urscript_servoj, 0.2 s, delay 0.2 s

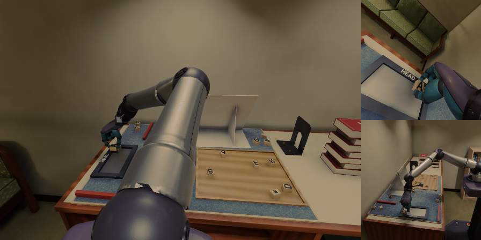R joints 8 74 57 67 -26 45 -62, 593 312 71, 0 0 -100, -1 100 0, 14, tips 15 26 124, 15 66 126, 7 45 62, -10 42 56, -22 41 51. Torso joints 722. Base. Camera -75 -59 544, 89 8 -44, 9 -100 -1
servoj([0.1378, 1.2992, 1.0015, 1.1709, -0.4572, 0.7775, -1.0835])
rq_move(217)
set_thumb([0.015, 0.026, 0.124])
set_index([0.015, 0.066, 0.126])
set_middle([0.007, 0.045, 0.062])
set_ring([-0.010, 0.042, 0.056])
set_little([-0.022, 0.041, 0.051])
set_torso([0.722])
set_base([0.000, 0.000, 0.0000])

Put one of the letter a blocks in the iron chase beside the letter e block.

servoj([0.1255, 1.3114, 0.9985, 1.1612, -0.4610, 0.7684, -1.0881])
rq_move(255)
set_thumb([0.016, 0.039, 0.121])
set_index([0.017, 0.053, 0.122])
set_ring([-0.011, 0.042, 0.056])
set_little([-0.021, 0.041, 0.051])
